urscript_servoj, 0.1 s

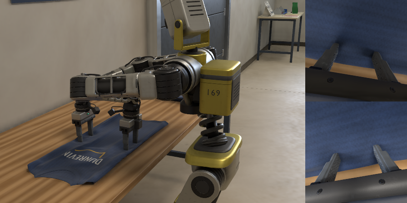R joints 79 4 -100 52 -90 76 -130, 533 -29 816, -3 0 -100, 3 100 0, 70. L joints 84 9 -111 109 -106 72 103, 306 -21 819, 4 0 -100, -3 -100 0, 70. Torso joints 405. Base. Camera -386 1328 1457, 38 -88 -29, -92 -40 -1
servoj([1.3831, 0.0734, -1.7461, 0.9024, -1.5750, 1.3301, -2.2685]) # right
rq_move(93) # right
servoj([1.4656, 0.1504, -1.9309, 1.9078, -1.8451, 1.2624, 1.7953]) # left
rq_move(92) # left
set_torso([0.405])
set_base([0.000, 0.000, 0.0000])

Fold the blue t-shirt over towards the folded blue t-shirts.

servoj([1.3767, 0.0724, -1.7481, 0.8990, -1.5753, 1.3254, -2.2704]) # right
servoj([1.4644, 0.1506, -1.9312, 1.9030, -1.8438, 1.2608, 1.7904]) # left
set_base([0.000, 0.000, 0.0002])
